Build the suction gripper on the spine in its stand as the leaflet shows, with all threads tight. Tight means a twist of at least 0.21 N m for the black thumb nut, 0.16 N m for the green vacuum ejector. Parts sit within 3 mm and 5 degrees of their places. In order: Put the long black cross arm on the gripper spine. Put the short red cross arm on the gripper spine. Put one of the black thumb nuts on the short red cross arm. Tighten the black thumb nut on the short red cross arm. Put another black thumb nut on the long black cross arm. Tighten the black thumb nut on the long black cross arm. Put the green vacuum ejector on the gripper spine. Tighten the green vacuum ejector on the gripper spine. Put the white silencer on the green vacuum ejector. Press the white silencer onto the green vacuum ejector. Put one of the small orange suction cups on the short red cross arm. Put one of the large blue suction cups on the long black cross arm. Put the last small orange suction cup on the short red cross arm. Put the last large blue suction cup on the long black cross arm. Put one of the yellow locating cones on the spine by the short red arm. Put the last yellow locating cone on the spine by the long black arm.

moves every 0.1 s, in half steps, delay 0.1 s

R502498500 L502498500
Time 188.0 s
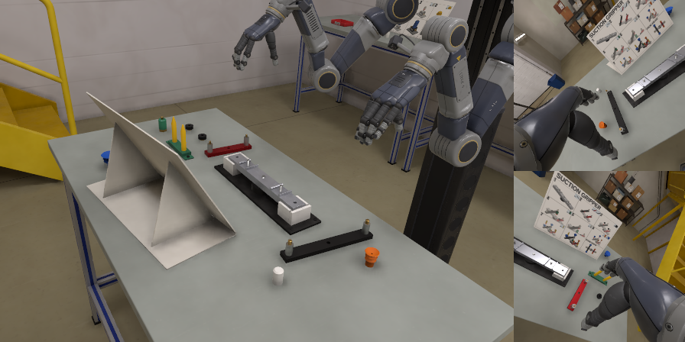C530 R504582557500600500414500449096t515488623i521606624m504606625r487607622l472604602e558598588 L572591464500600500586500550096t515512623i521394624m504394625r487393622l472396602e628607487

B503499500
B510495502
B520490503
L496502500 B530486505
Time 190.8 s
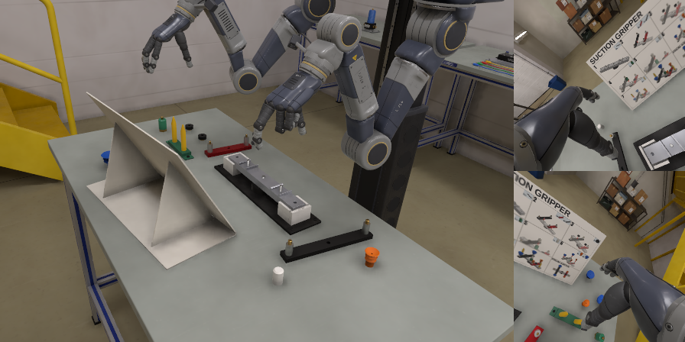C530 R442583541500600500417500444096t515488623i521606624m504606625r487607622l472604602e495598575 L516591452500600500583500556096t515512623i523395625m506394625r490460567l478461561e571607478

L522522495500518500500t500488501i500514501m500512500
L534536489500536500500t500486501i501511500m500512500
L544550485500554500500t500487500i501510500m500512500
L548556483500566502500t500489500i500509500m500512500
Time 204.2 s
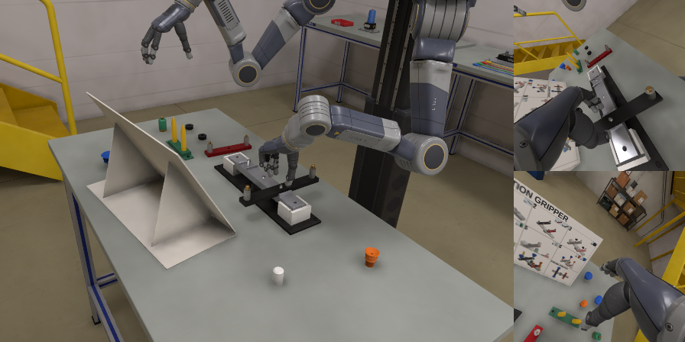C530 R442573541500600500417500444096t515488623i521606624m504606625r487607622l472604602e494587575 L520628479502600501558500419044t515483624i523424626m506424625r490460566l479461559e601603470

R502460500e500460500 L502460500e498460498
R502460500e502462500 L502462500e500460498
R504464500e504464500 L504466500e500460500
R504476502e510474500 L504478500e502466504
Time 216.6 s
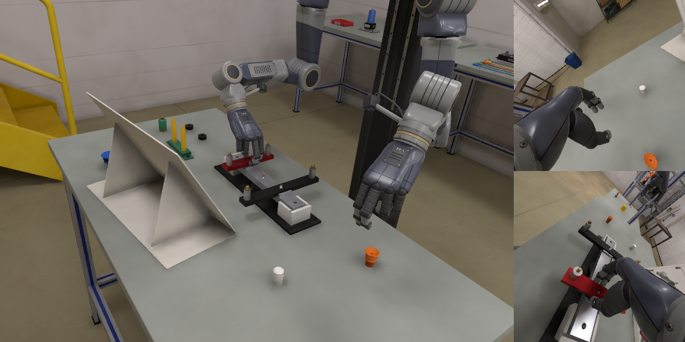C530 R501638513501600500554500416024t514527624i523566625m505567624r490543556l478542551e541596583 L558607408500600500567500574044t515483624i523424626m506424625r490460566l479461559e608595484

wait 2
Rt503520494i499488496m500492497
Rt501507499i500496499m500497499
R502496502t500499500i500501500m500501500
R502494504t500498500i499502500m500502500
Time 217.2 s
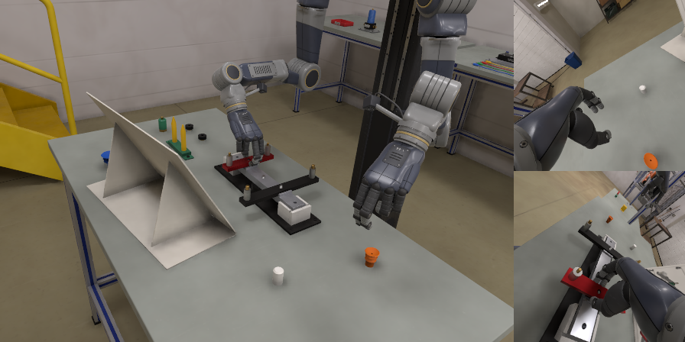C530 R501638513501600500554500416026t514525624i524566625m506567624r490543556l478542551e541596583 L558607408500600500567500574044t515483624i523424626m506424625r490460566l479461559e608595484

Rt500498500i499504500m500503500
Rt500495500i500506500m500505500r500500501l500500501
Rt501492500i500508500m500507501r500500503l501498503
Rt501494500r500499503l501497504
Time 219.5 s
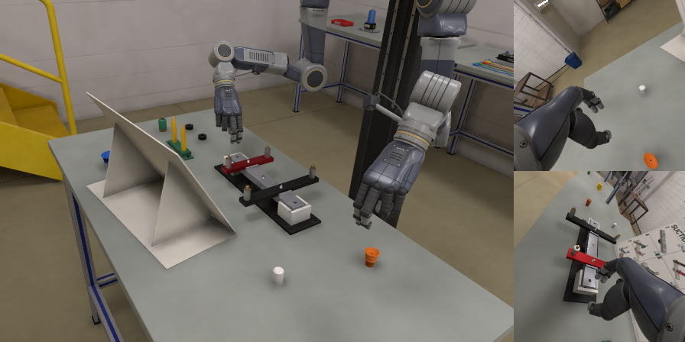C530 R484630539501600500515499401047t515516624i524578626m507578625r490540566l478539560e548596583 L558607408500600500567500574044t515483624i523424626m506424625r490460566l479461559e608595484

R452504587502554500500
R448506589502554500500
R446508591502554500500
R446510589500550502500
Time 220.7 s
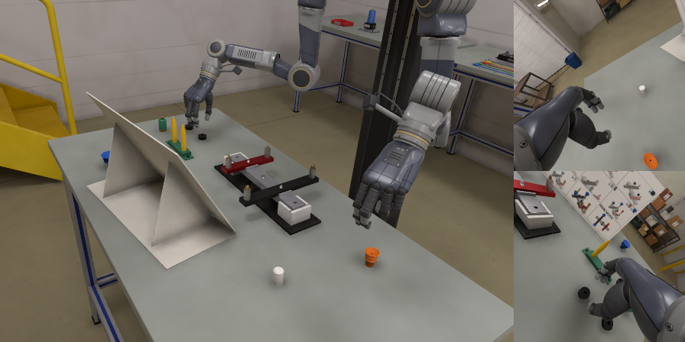C530 R458638579501600500445501417047t515516624i524578626m507578625r490540566l478539560e542596582 L558607408500600500567500574044t515483624i523424626m506424625r490460566l479461559e608595484

hold
R502500500
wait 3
R506518500
R510538498
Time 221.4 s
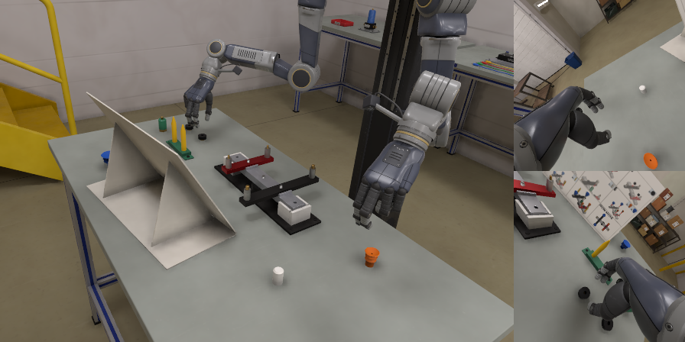C530 R459640579501600500445501416047t515516624i524578626m507578625r490540566l478539560e542596582 L558607408500600500567500574044t515483624i523424626m506424625r490460566l479461559e608595484

R508548498
R504548498500500502500
R502540500
R502528500
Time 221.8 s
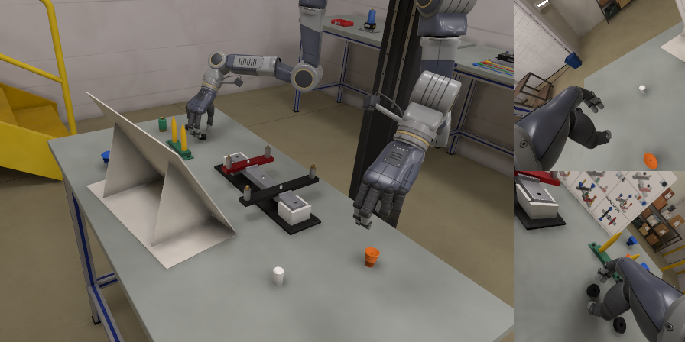C530 R460650579500600500445500417047t515516624i524578626m507578625r490540566l478539560e544596581 L558607408500600500567500574044t515483624i523424626m506424625r490460566l479461559e608595484

R500514500
hold
hold
hold
Rt500505500i500495500m500495500
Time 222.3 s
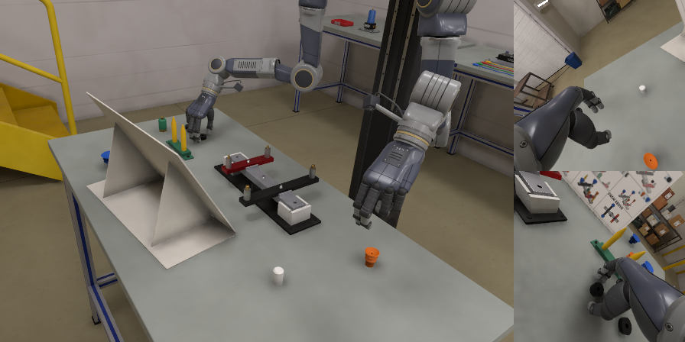C530 R459652578500600500445500417047t515516624i524578626m507578625r490540566l478539560e544596581 L558607408500600500567500574044t515483624i523424626m506424625r490460566l479461559e608595484

hold
Rt500505500i500494500m500495500
Rt500504500i500494500m500495500
Rt500504500i500494500m500495500
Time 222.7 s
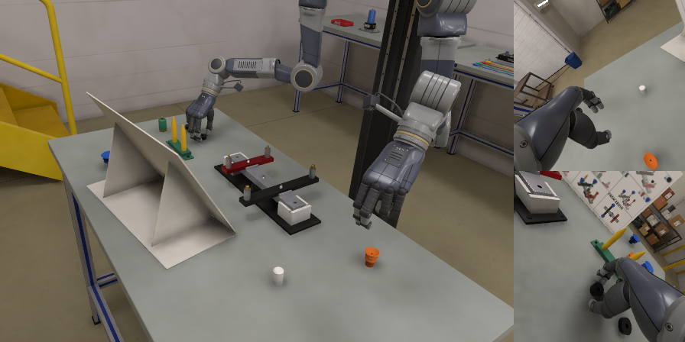C530 R459652578500600500445500417034t515522624i524570626m507572625r490540566l478539560e544596581 L558607408500600500567500574044t515483624i523424626m506424625r490460566l479461559e608595484

Rt500504500i500494500m500495500
Rt500504500i500494500m500495500
Rt500504500i500494500m500495500
Rt501500500i499499500m500495500
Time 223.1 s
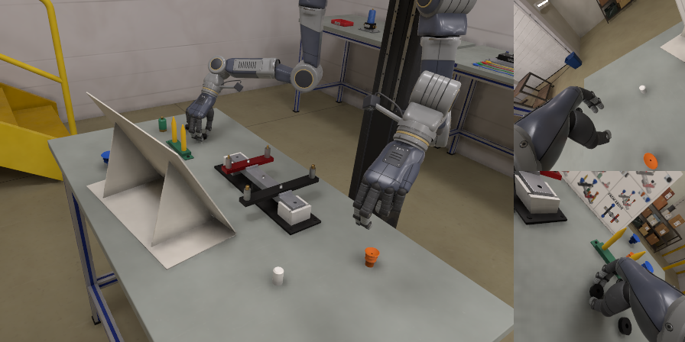C530 R459652578500600500445500417024t515525625i524564626m507566625r490540566l478539560e544596581 L558607408500600500567500574044t515483624i523424626m506424625r490460566l479461559e608595484

Rt501505499i499497499m500499499
Rt501514497i499494498m499496498r500500498l501501498
Rt501522494i499490497m499493497r500500497
Rt501522493i498489496m500491496r500500497l501501497
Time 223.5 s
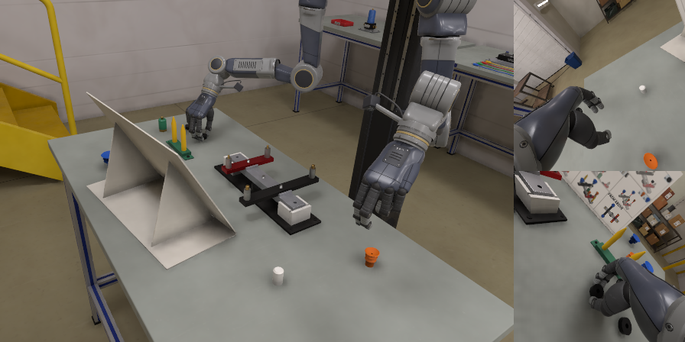C530 R459652579500600500445500417022t515527624i524563626m506565625r490540565l479539559e544596581 L558607408500600500567500574044t515483624i523424626m506424625r490460566l479461559e608595484

Ri498488496m500489496r500500497
Rr500500497l500500498
Rr500500497l500500498
Rr500500497l500500498
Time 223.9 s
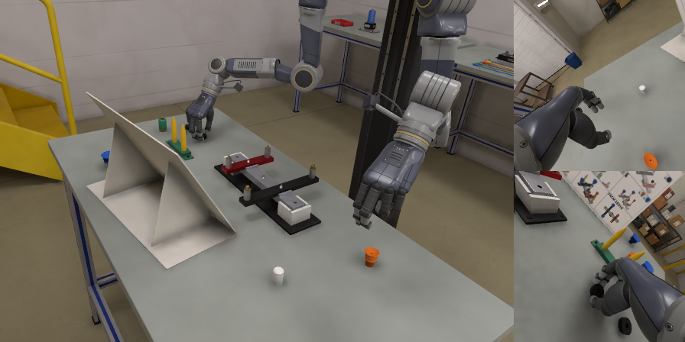C530 R459652579500600500445500417021t515528624i524562625m506565625r490540561l479540555e544596581 L558607408500600500567500574044t515483624i523424626m506424625r490460566l479461559e608595484

R502486500
R504466500r500501497l500501498
R508442490500492500500
R515420476500480500500
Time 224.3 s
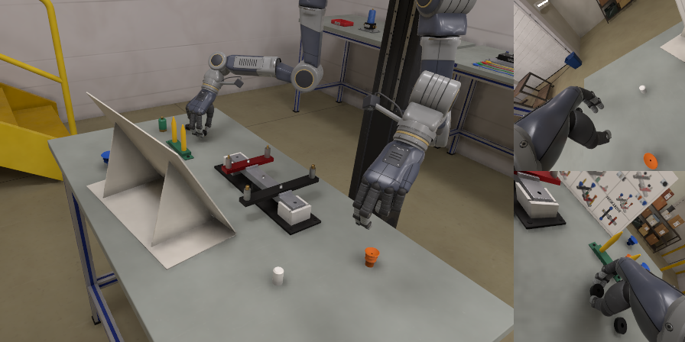C530 R460647578500600500445500416021t515528624i524562625m506565625r490541558l478540553e544596581 L558607408500600500567500574044t515483624i523424626m506424625r490460566l479461559e608595484

R527416459500468500500r500501499l500501498
R542430439500458500500
R550450421498450498500
R554466411498446498500r499501499
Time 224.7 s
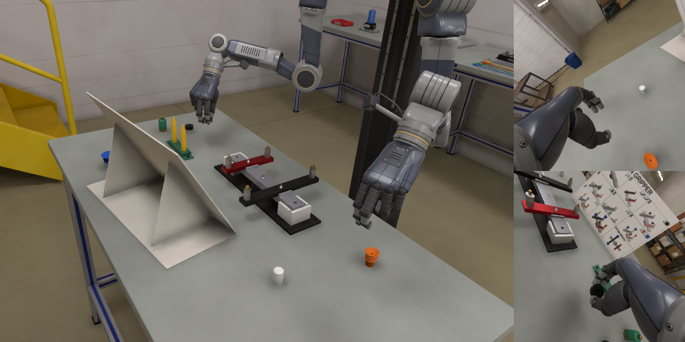C530 R468630565500600500474500403020t515528624i524562625m506565625r490542556l478542551e544596582 L558607408500600500567500574044t515483624i523424626m506424625r490460566l479461559e608595484

R556478407500444500500
R558486408500442500500
R556490407498442498500
R556492407498442498500
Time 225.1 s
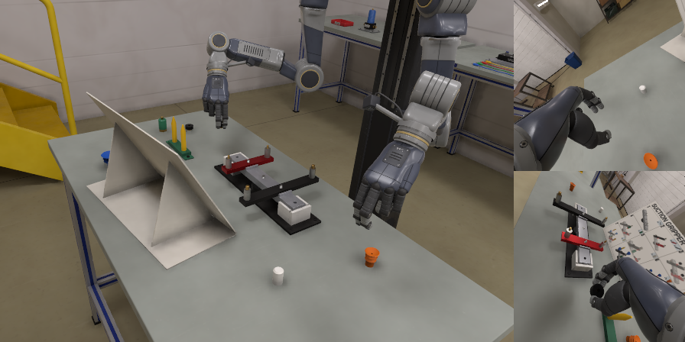C530 R481627545500600500517501401020t515528624i524562625m506565625r490542556l478542551e544596582 L558607408500600500567500574044t515483624i523424626m506424625r490460566l479461559e608595484

R556496409500446500500e472500507
R556500409500450500500
R554504411498456500500
R552508411498462498500
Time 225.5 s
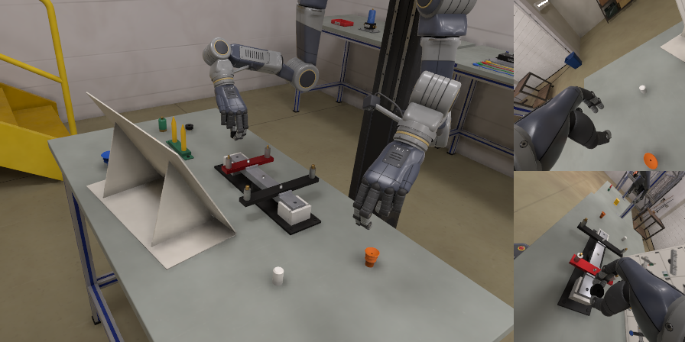C530 R493627524500600501553501415020t515528624i524562625m506565625r490542556l478542551e537596583 L558607408500600500567500574044t515483624i523424626m506424625r490460566l479461559e608596484

R542514429498474500500
R529522455498488500500
R517520478
R508510494
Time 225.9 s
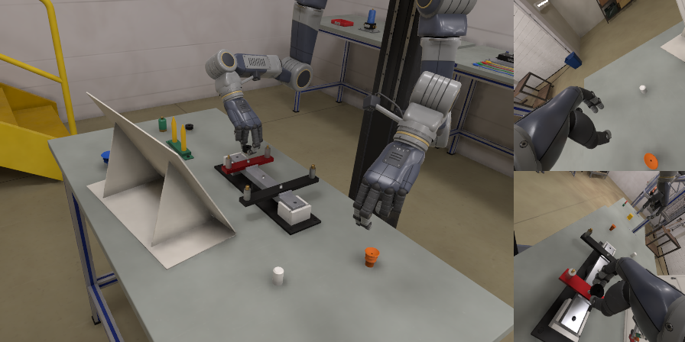C530 R500631513500600501563501423020t515528624i524562625m506565625r490542556l478542551e534596582 L558607408500600500567500574044t515483624i523424626m506424625r490460566l479461559e608596484

hold
hold
hold
hold
hold
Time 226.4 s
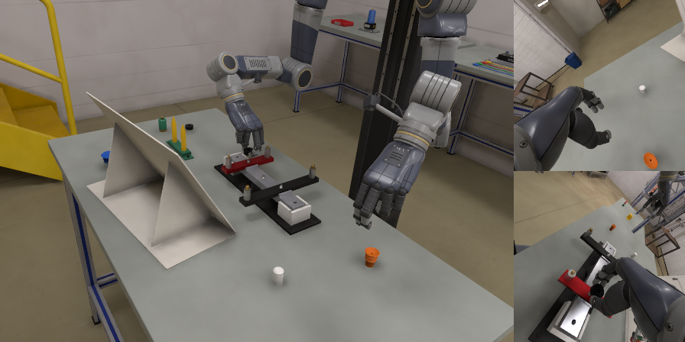C530 R500631513500600500563500422020t515528624i524562625m506565625r490542556l478542551e534596582 L558607408500600500567500574044t515483624i523424626m506424625r490460566l479461559e608596484

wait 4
R502510504
R502522506
R502524504
R502516502
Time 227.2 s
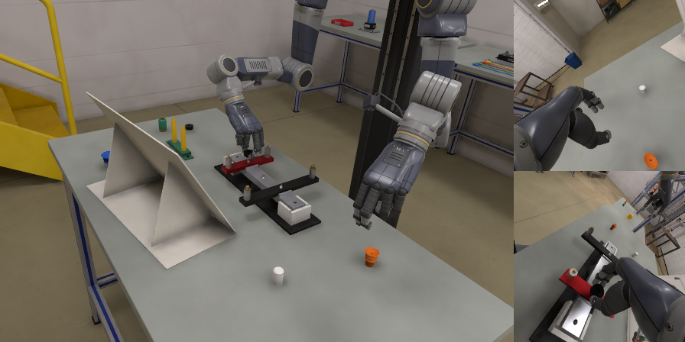C530 R500633513500600500563500422020t515528624i524562625m506565625r490542556l478542551e535596582 L558607408500600500567500574044t515483624i523424626m506424625r490460566l479461559e608596484

R502508502
hold
hold
R500502502500528500500
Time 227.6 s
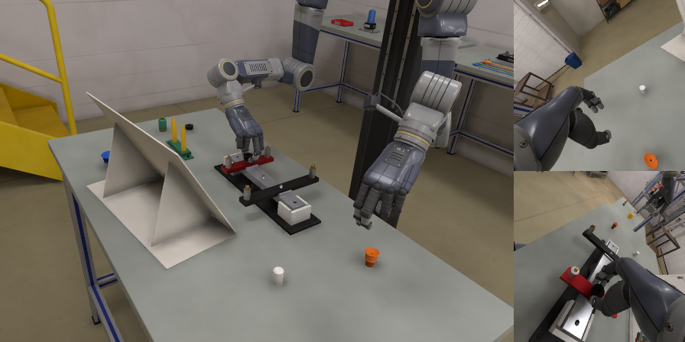C530 R500635513500600500563500422020t514528624i524562625m506565625r490542556l478542551e536596582 L558607408500600500567500574044t515483624i523424626m506424625r490460566l479461559e608596484

R500502502500560500500
R500502500500588500500
R498504500502606500500
R496504500502612500500
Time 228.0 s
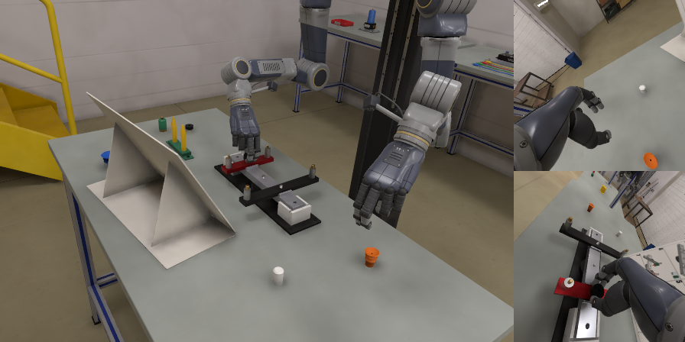C530 R500635513501600500508500400020t514528624i524561625m506565625r490542556l478542551e553596586 L558607408500600500567500574044t515483624i523424626m506424625r490460566l479461559e608596484

R496504502500612502500e598478511
R494504502500604502500e588476496
R494504504500598502500
R494504504500596502500
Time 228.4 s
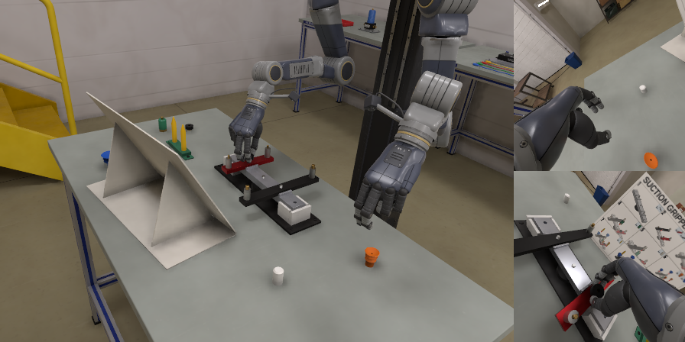C530 R500635513501600500436501423020t515528624i524561625m506564625r490542556l478542551e571591586 L558607408500600500567500574044t515483624i523424626m506424625r490460566l479461559e608595484

R494504506500596500500e539486465
R494504506500598500500
R496504508502604500500e520486429
R496504510502612502500e519478400
